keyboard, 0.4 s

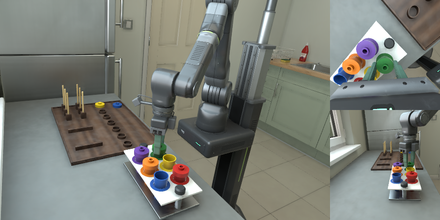R 21 429 707, 0 100 0, 20 0 98, 47. Base. Camera 523, 4 39 92, 100 -9 0

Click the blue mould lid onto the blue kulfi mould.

> r1 s1 z15
